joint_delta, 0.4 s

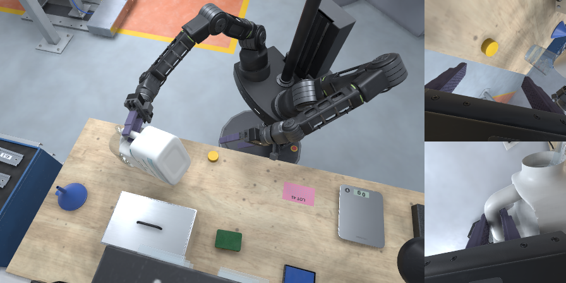R joints -25 47 -24 75 122 54 155, 766 79 1198, 62 78 14, -15 29 -95, 24. L joints -25 -26 -41 143 18 27 28, 427 202 1013, 58 -50 -64, 65 -17 74, 110. Torso joints 531. Camera 751 589 1983, -24 -40 -89, -86 51 0

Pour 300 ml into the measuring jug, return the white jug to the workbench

R479492489506479479465476 L500500500501500500500500
